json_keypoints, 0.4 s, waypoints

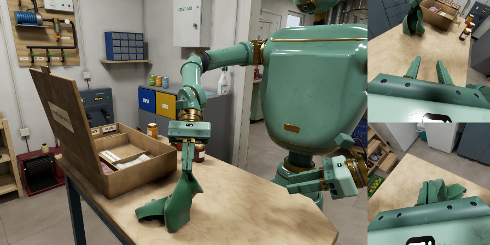R 676 -35 158, 55 49 -68, 67 -74 1, 2. L 503 161 128, 30 -83 -47, -94 -34 0, 40. Base. Camera 1045 343 438, -65 -70 -30, -73 68 1
{"right": {"points": [610.1, -94.0, 239.1, 668.6, -27.1, 157.6, 683.2, -43.3, 157.7]}, "left": {"points": [467.1, 260.2, 185.1, 474.9, 150.4, 128.4, 531.7, 171.1, 128.5]}, "base": [0.0, 0.0, 0.000]}

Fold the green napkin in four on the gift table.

{"right": {"points": [595.1, -98.9, 291.9, 647.9, -31.8, 207.0, 662.2, -46.0, 207.1]}, "left": {"points": [467.1, 260.2, 185.3, 474.9, 150.5, 128.6, 531.7, 171.1, 128.7]}}
